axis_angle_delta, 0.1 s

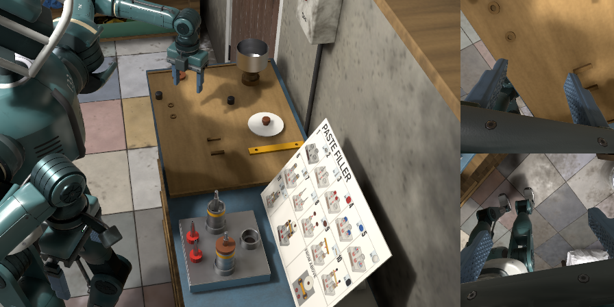R 310 -280 389, 0 0 -100, 0 -100 0, 110. L 206 514 152, -1 -1 -100, 99 -16 0, 66. Base. Camera 695 -754 1227, -19 68 -71, 95 30 3

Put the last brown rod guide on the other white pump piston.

right position: 0.0 0.0 0.0
left position: -2.5 4.7 -1.2; rotation: 0.10 0.01 1.00 6.4
